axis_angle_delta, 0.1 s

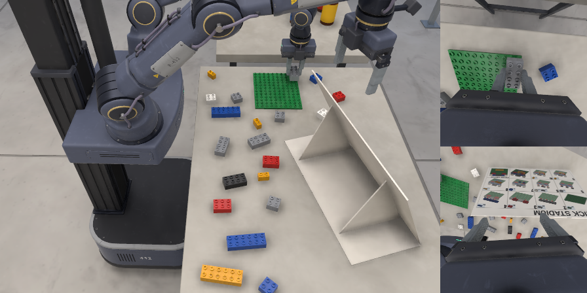R 609 -214 345, 0 0 -100, 40 -92 0, 110. L 562 200 40, 0 0 -100, 100 0 0, 30. Base. Camera 328 -894 851, -2 67 -75, 100 3 0

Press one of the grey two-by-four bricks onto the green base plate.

right position: 0.0 0.0 0.0
left position: 0.1 0.0 -0.1; gripper: 0.0
base: 0.0 0.0 0.0
